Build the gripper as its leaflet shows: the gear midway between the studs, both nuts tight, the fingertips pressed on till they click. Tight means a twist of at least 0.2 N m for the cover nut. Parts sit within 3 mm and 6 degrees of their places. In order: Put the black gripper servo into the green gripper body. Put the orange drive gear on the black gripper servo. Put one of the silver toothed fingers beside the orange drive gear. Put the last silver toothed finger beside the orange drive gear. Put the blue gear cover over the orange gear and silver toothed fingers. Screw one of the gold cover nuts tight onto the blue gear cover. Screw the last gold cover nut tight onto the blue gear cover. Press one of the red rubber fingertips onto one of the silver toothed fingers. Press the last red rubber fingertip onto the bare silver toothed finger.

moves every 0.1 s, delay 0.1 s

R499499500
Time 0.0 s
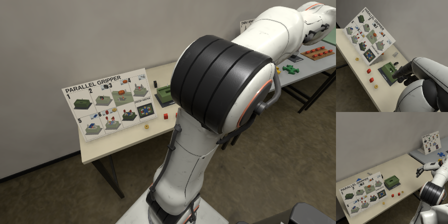C548 R564604377499600499426500567136t521485675i530648677m506649678r482650673l460647646e516533290

Ri499500500m500498500
R499500499i497500500m500473498r500485502l500497502
R499500499i494500500m501437479r501441491l502469509
Ri493500499m502423446r502416458l509424494
Rm503445439r503430424l511414454
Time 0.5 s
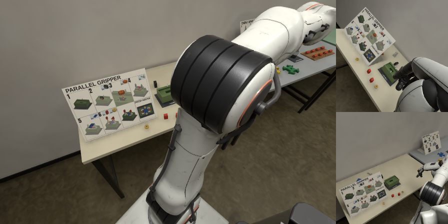C548 R564604377499600499426500567110t521484675i524647677m507584654r483589661l464609655e516533290

Rm502477457r501468434l507445436
Rm501495484r501494466l501486451
Rm500498491r501500492l499502478
Ri499501500m500500493r501500497l501501492
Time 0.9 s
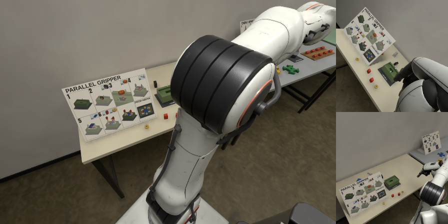C548 R564604377499600499426500567097t521484675i522643678m509562611r485556596l469555589e516533290

R494502505500501500500t500506501i500496500l501500496
R487506513500502500500t500511501i500490500l501500498
R478511523500503500500t500513501i500488500
R470514532501504500500t500513500i500489500
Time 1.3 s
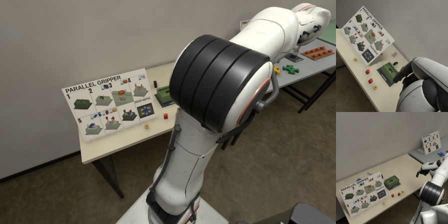C548 R559607383499600499428500569081t522495677i522633678m509562605r486557593l470555585e515533290

R465517538501505499500t500513500i500488500
R462518541501506499500t500513500i500488500
R460519542502506500500t500513500i500489500
R460519543503506500500t500512500i500488500
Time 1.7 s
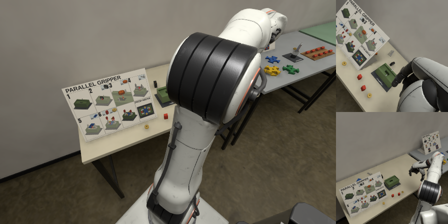C548 R544615400500600497434502575058t522511677i522619678m509562605r486557593l470555585e514533295

R460520543503507500500t500511500i500488500
R460519543503507500500t500510500i500490500
R460519543503506500500t500509500
R461518542503506500500t500502500i500495499l500500499
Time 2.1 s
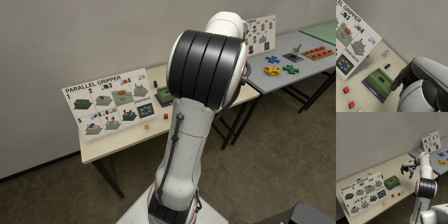C548 R528624419500600497441502581038t522524677i522606678m509562605r486557593l470555585e514535303

R460519543503507500500t500513498i501483497m500500496r500501497l501501497
R460519542503507500500t500502500i499500500m500500501r500501500l501500500
R460519543503506500500t500509499i500495499m500500499r500501499l500500499
R460519543503506500500t500496501i499509501m500500503r500500502l500500501
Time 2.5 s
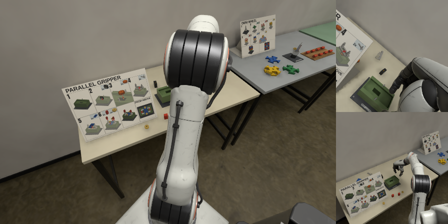C548 R511633437500600497449502586029t522531676i522600677m509562605r486557593l470555584e511540315

R460519543503506501500m500500501l500500501
R461519542503506501500
R461518542503506500500
R460519542503506500500
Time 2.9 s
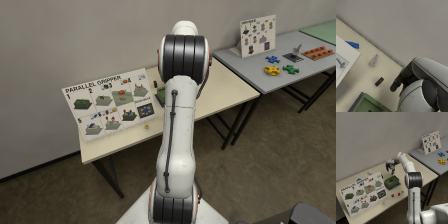C548 R495642456500600498457502590034t522528677i521605678m509562605r486557594l470555585e507548330

R460519542503507500500
R461519543502507500500
R464522539502506500500
R469528533503505500500
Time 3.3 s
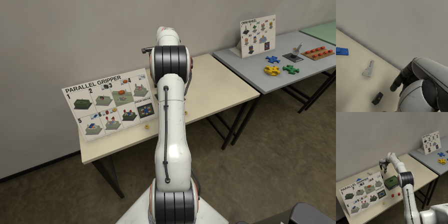C548 R479651474500600497466503594034t522528677i521605678m509562605r486557594l470555585e500563345

R478530523
R488530513503502501500
R496528505
R499525501
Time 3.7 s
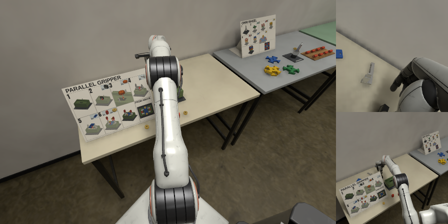C548 R473665481500600499469501595034t522528677i521605678m509562605r486557594l470555585e497572352

R500516500
R501507499
hold
hold
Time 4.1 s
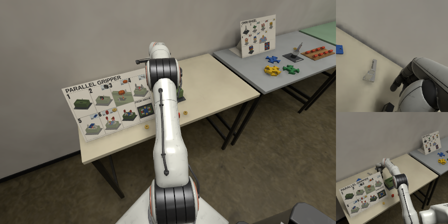C548 R473669481500600500469500595034t522528677i521605678m509562605r486557594l470555585e497573353

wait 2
R500498498
R500497498
R500497498
hold
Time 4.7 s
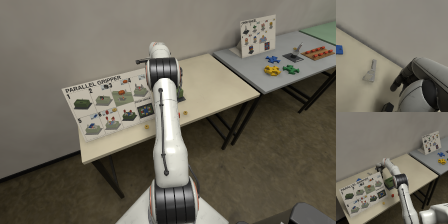C548 R473669481500600500469500595034t522528677i521605678m509562605r486557594l470555585e497573352

hold
R502499499
R511500501500503499500
R519503503500506500500
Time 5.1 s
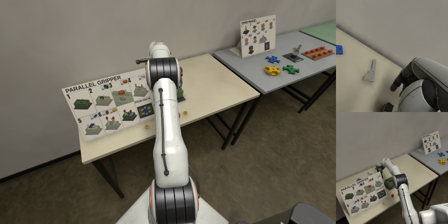C548 R475669481500600500471500596034t522528677i521605678m509562605r486557594l470555585e497573353

R516512502500505500500
R508521500500503500500
R502524499
R501520499
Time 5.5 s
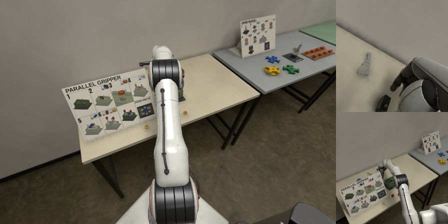C548 R479677482500600499476501597034t522528677i521605678m509562605r486557594l470555585e498576355

R500510499
hold
hold
R500499498
Rt500504500i500498500
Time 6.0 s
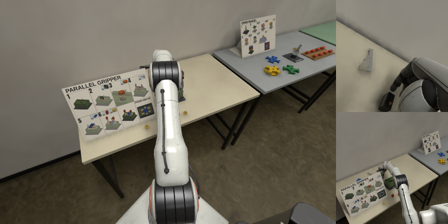C548 R479680482500600500476500597034t522528677i521605678m509562605r486557594l470555585e498577355

Rt500509500i500493500
Rt500513500i500489500
Rt500505500i500489500
Rt500503500i500496500
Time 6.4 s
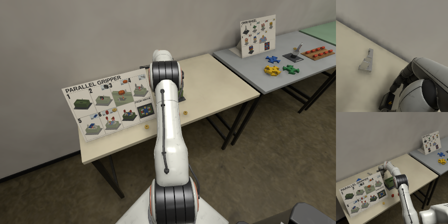C548 R479680482500600500476500597020t522538677i522598678m509561605r486557594l470555585e498577355

Rt500503499i500497499
Rt501514496i501489497m500500496r500500497l501501497
Rt502523494i503480495r500500496l501501496
Rt502524493i503478493m500500495r500500496
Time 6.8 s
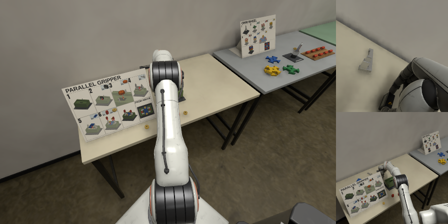C548 R479680482500600500476500597018t522540676i522596678m509562603r486557592l470556583e498577355

Ri503476493m500500495r500500496l501501496
Rr500500496
Rm500500496r500501496l501501497
Rm500500496r500501496l500500497
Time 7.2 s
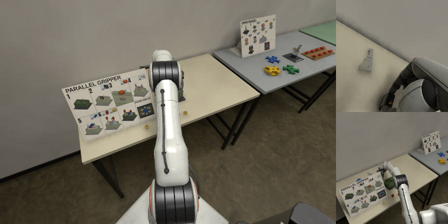C548 R479680482500600500476500597017t522540676i521595677m509562598r486557587l470557579e498577355

R500497499
R500491499t502524493m500500496r499501496l500501497
R500484499m500500496r499501496l500501497
R500480498
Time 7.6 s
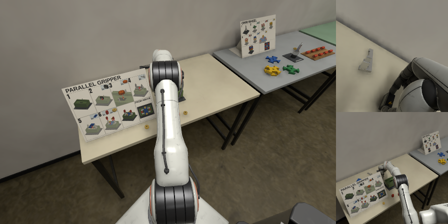C548 R479678482500600500476500597017t522540676i521595677m509562593r486558583l470558575e498576354

R500478498m500502498r500502498l500501498
R500475498
R500473499
R500468499
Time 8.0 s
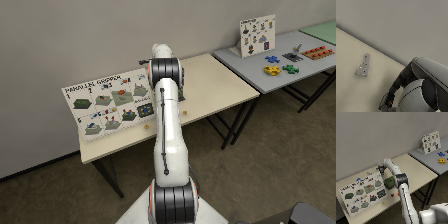C548 R479669482500600500476500597018t522540676i521595677m509564590r486560580l469559573e498572352

R500467498
R500481498
R500499499
R500507499t501523493m500500499r499501499
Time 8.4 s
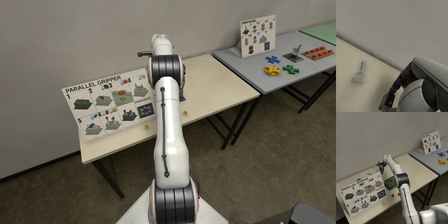C548 R479659482500600500476500597018t522540676i521595677m509564590r486560580l469559573e498570351

hold
hold
hold
hold
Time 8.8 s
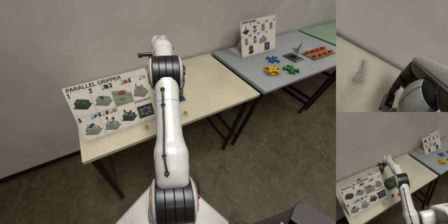C548 R479661482500600500476500597018t521540676i521595677m509564589r485561579l469559572e498570351

R500500498
hold
hold
hold
B501497497
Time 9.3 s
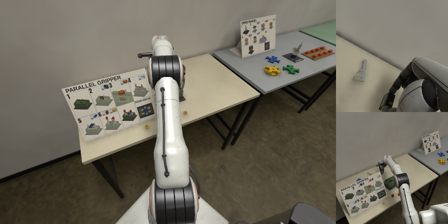C548 R479661482500600500476500597018t521540676i521595677m509564589r485561579l469559572e498570351

B504488488
B509476475
B513463462
B515453452
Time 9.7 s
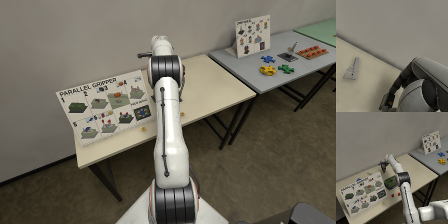C548 R479661483501600500476500597018t521540676i521595677m509564589r485561579l469559572e501570354

B517446445
B519442440
B519440438
B518443441
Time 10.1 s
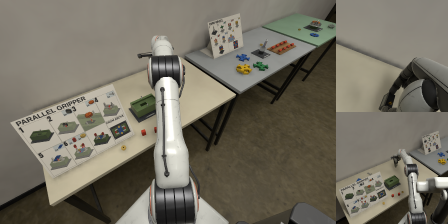C548 R479661482500600500476500597018t521540676i521595677m509564589r485561579l469559572e502570354

B516448446
B514456454
B511466464
B508479477
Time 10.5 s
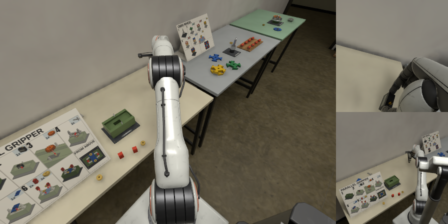C548 R479661482500600499476501597018t521540676i521595677m509564589r485561579l469559572e500570352

B504492490
hold
hold
hold
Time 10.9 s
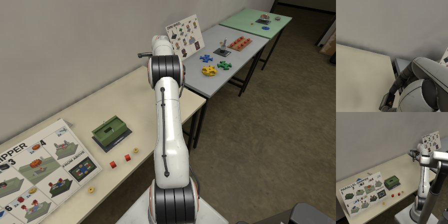C548 R479661482500600500476500597018t521540676i521595677m509564589r485561579l469559572e499570351

hold
hold
hold
R495496489500495500500
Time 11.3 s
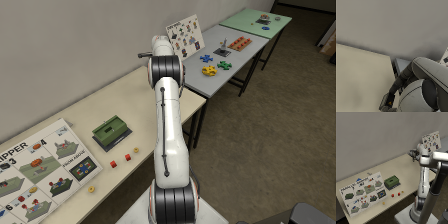C548 R479661482500600500476500597018t521540676i521595677m509564589r485561579l469559572e498570351

R489494478500489500500
R483490466500482500500
R478488458500477500500
R475487452500474500500
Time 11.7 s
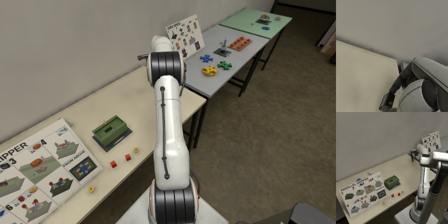C548 R474659472501600500457500590018t521540676i521595677m509564589r485561579l469559572e499561344

R473486448499472500500
R472486447498472501500
R472486448498472501500
R473487448498471501500
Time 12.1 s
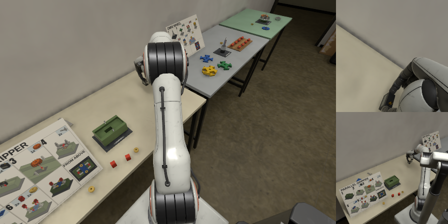C548 R462653451501600501425500566018t521540676i521595677m509564589r485561579l469559572e498551334

R473487448498471501500
R473490447498472500500
R472493447497472500500
R472498447497471500500
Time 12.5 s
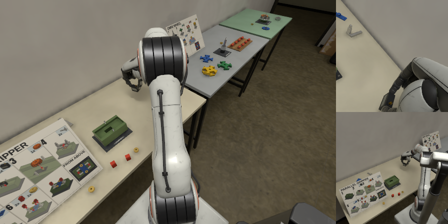C548 R450649429501600502404500530018t521540676i521595677m509564589r485561579l469559572e496546327

R473503448497471500500
R473507448498472500500
R473509448498472500500
R473510448497472500500
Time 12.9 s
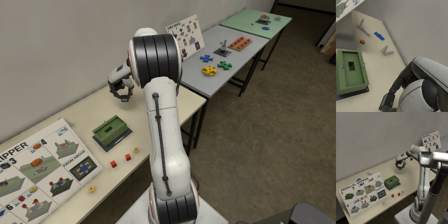C548 R438651407501600502401501488018t521540676i521595677m509564589r485561579l469559572e492544323

R472510448497472500500
R472510447498471500500
R473509448498472500500
R475509452498474500500
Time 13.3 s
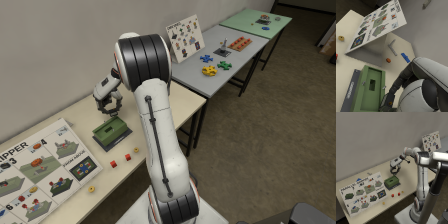C548 R426655385501600501415501448018t521540676i521595677m509564589r485561579l469559572e485544320

R478511458498477500500
R485513469498484499500
R492513482499491500500
R497508492499496501500
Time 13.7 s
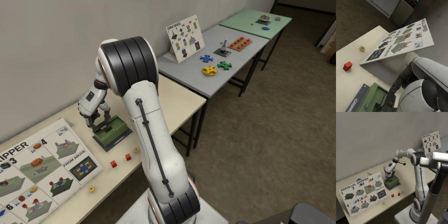C548 R418661370501600501433502426018t521540676i521595677m509564589r485561579l469559572e480545320

hold
R501499500499500500500
hold
hold
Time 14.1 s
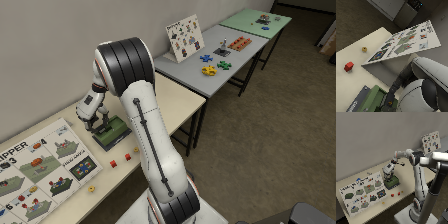C548 R417662369501600500435501424018t521540676i521595677m509564589r485561579l469559572e479546320

hold
hold
hold
R501499500
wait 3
R506501505
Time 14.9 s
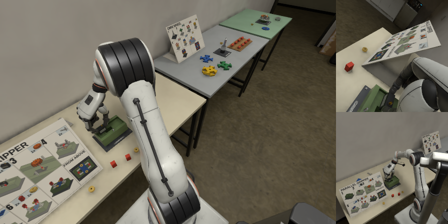C548 R417662369501600500435500424018t521540676i521595677m509564589r485561579l469559572e479546320

R512502510
R513503512
R511503510
hold
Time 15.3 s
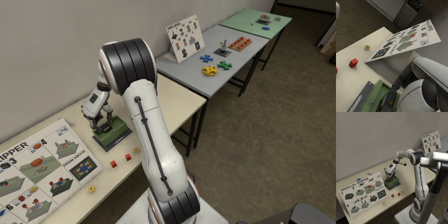C548 R422664374501600499435500424018t521540676i521595677m509564589r485561579l469559572e480547323

R503499501
hold
hold
R500500499
R500502499500499500500
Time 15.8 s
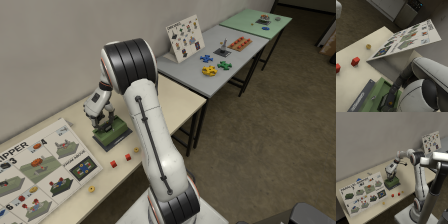C548 R422664374501600500435500424018t521540676i521595677m509564589r485561579l469559572e480547324

R501503499
R501503499
R500502499
R500501500
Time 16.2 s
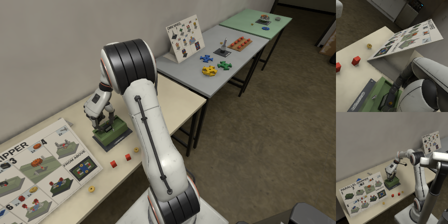C548 R422665374501600499435500424018t521540676i521595677m509564589r485561579l469559572e480548324

R500502500
R500499499
hold
hold
